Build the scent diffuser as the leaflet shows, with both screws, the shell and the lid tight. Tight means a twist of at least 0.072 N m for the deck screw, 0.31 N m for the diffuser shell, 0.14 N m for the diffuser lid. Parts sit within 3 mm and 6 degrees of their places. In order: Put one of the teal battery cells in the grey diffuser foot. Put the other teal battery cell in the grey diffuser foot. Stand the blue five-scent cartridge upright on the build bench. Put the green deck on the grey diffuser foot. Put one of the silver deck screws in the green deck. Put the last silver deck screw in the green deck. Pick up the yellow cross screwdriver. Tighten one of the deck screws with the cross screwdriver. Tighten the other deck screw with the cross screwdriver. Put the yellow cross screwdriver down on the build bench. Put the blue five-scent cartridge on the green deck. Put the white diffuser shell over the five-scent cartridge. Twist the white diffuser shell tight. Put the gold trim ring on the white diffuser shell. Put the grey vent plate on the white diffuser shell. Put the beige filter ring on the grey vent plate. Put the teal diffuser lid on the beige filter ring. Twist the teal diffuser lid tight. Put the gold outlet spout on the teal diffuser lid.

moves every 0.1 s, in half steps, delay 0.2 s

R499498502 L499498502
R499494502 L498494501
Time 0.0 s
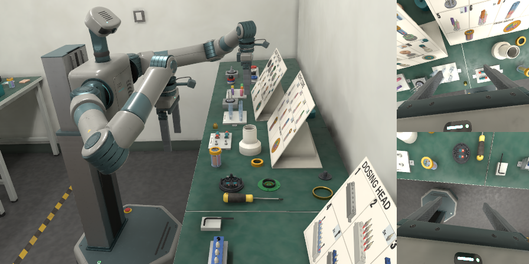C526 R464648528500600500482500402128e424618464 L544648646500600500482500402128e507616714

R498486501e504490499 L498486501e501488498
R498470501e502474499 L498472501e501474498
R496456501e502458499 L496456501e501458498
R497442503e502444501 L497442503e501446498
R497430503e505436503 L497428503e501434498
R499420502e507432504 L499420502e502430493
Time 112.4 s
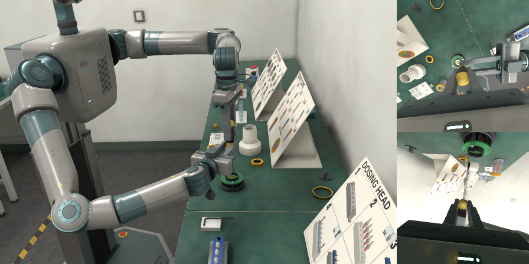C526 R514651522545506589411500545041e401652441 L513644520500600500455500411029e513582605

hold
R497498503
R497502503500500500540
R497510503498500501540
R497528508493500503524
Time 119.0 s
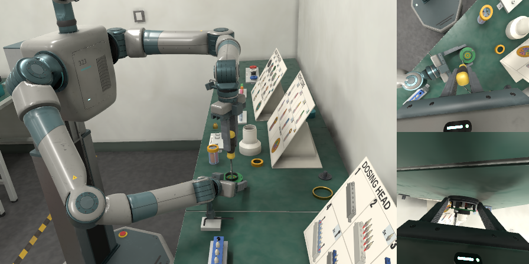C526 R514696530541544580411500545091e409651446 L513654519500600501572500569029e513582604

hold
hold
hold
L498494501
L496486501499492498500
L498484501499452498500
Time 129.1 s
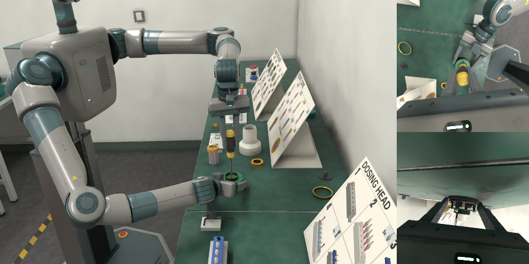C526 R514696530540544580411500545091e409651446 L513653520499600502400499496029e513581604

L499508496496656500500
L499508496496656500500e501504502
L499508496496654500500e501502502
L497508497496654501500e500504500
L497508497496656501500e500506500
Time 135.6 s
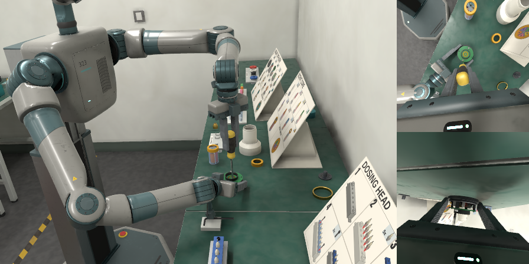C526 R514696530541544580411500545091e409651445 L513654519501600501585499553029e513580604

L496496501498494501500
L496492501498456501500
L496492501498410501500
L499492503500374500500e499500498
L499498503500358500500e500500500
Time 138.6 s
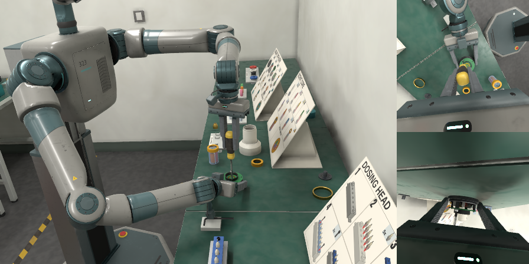C526 R514696530540544580411500545091e409651445 L513654520500600501420499561028e513579604

L497504499498654501500e500502500
L497504499498654501500e499502498
L497504497498652501500e499504498
L497504497498652501500e500504500
L497504499498646501500e499504498
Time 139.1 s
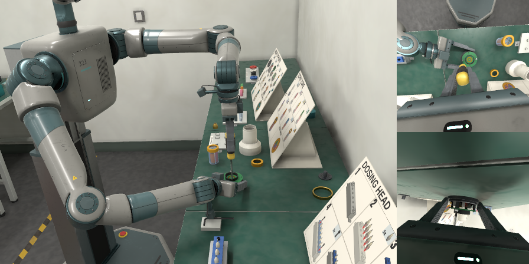C526 R514696530540544580411500545091e409651446 L513654520500600501513499599028e513579604

L497504499498608501500
hold
hold
hold
hold
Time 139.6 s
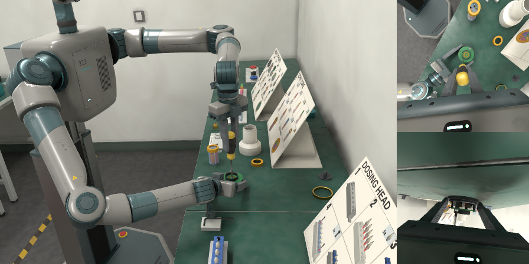C526 R514696530540544580411500545091e409651446 L513654519500600501583499556028e513579603

hold
L498496501
L498488501497494499500
L499488503497454499500
L499488503497408499500
L500494504498374501500e501500504
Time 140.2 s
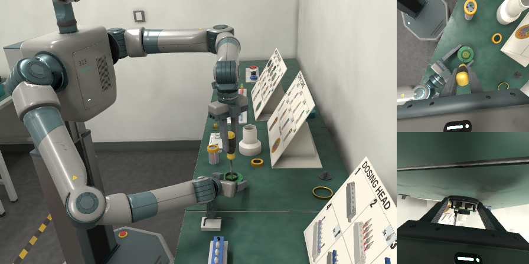C526 R514696530540544580411500545091e409651446 L513654519500600501585499553028e513579603

L500496504500356500500e500498500
L500498504500350500500e500498500
L498498505500348500500
L498498505500346500500
L500498504500346500500e500502500
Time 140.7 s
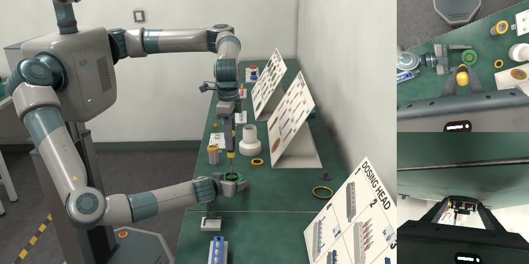C526 R514696530540544580411500545091e409651446 L513653520500600500521500598029e513578604

L499498503500346500500e500500496
L499498503500346500500e499500496
L499498503500346500500e500502496
L499498503500346500500e499502498
L497498503500346500500e499502498
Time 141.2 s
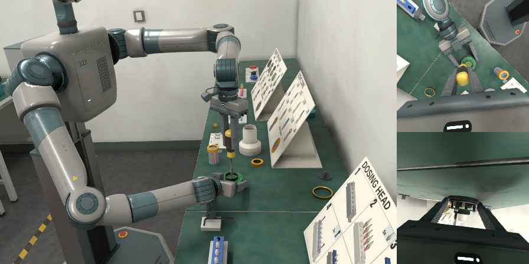C526 R514696530540544580411500545091e409651446 L513653520500600500425500566029e513578605

L497498503500346500500e499502498
L497498503500346500500e499502498
L496500501500346500500e499504498
L496500501500346500500e499504498
L496498500500346500500e499504498
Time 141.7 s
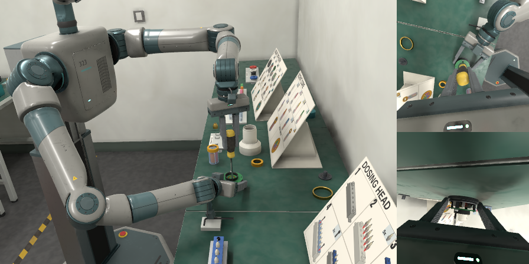C526 R514696530540544580411500545091e409651446 L513653520500600500406500466029e513578605

L497496499500346500500e499502498
L497498499500346500500e500502496
L497498499500346500500e500502496
L497498499500346500500e499502496
L498498501500352500500e499502496
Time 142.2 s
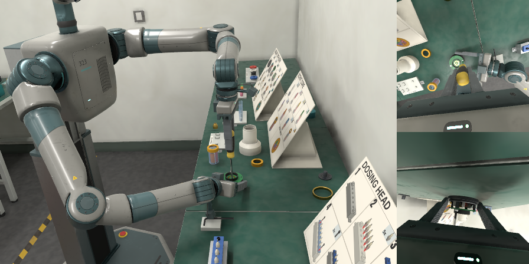C526 R514696530540544580411500545091e409651446 L513653520500600500484500401029e513578605

L498504501500388500500
L498514501499440498500
L498514501499512498500
L496508501498574501500
L499508503496616501500e501508508
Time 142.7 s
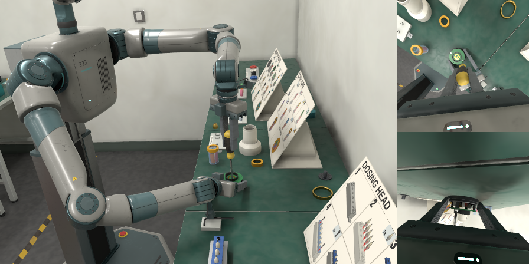C526 R514696530540544580411500545091e409651445 L513654520500600501565501424029e513579604

L500506504498634501500e501506508
L499506503498642501500e500504506
L499506503498646501500e501506502
L498506501498646501500e500506500
L498506501498646501500e500506500
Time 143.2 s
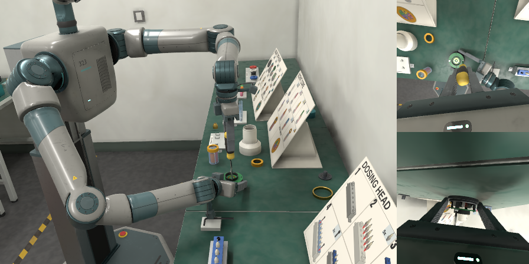C526 R514696530540544580411500545091e409651446 L513654520500600501503501400028e513579604

L500506500498646501500e500508500
L500506500498648501500e500508500
L500506500498648501500e500508500
L500506500498646501500e500508500
L500506500498646501500e500508500
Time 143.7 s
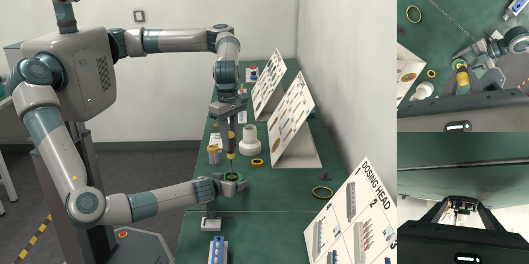C526 R514696530540544580411500545091e409651446 L513654520500600501418501443028e513579604

L500508500498646501500e500508500
L500508500498646501500e500508500
L499508498498646501500e500508500
L499508498498648501500e500508500
L497508499498642501500e499508498
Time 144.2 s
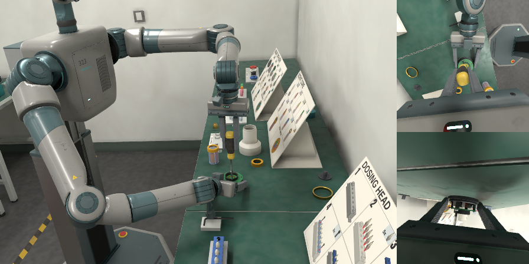C526 R514696530540544580411500545091e409651446 L513654520500600501408500538028e513579604

L497508499498608501500
hold
hold
hold
hold
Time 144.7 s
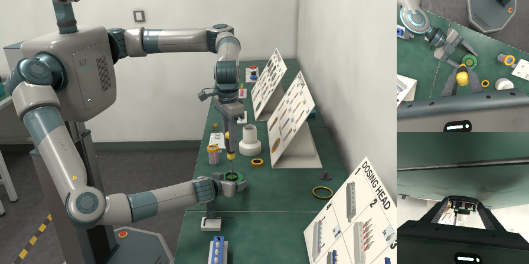C526 R514696530540544580411500545091e409651446 L513654520500600501467499594028e513578604

hold
L497508499498534501500
L497508499498566501500
L497508499498592501500
L497508499496596501500
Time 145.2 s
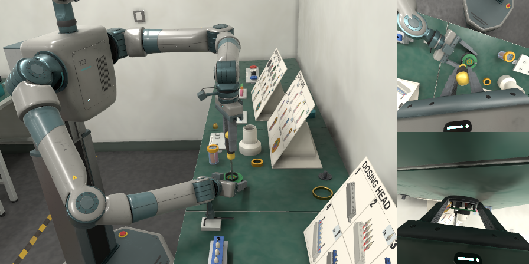C526 R514696530540544580411500545091e409651446 L513654520500600501472499596028e513579604

L498508501496572501500
hold
L498508501498520501500
hold
hold
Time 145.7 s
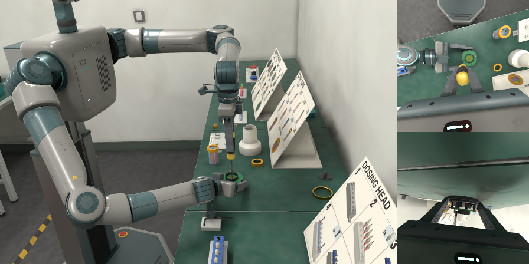C526 R514696530541544580411500545091e409651446 L513654520500600501523499597028e513579603

hold
L498508501498534501500e501500502
L498510501498566501500e500502500
L498510501498590501500e500502500
L498510501498596501500
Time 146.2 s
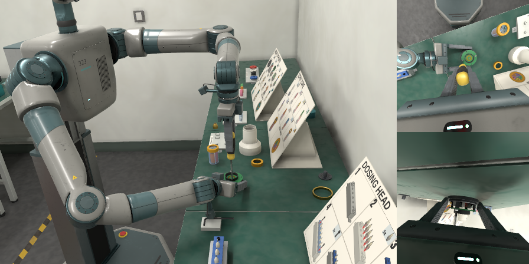C526 R514696530541544580411500545091e409651446 L513654519500600501529499596028e513579603

L498510501498572501500
L500510500497544499500
hold
hold
hold
